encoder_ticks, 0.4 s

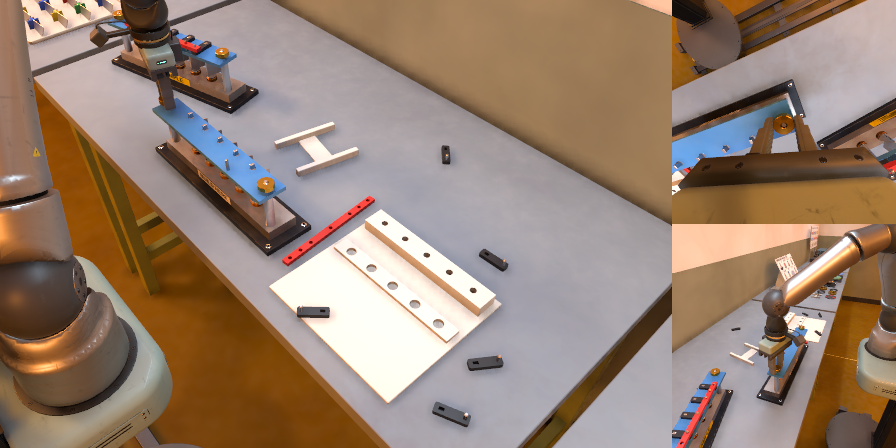R joints -61 30 -21 97 13 56 -129, 418 373 134, 0 0 -100, 28 96 0, 29. Torso joints 530. Camera 24 -569 782, 46 52 -72, 75 -66 -1
1358,2393,1805,3147,2194,2681,581,29,530

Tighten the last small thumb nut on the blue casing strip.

1260,2420,1667,3148,2286,2695,1085,0,530
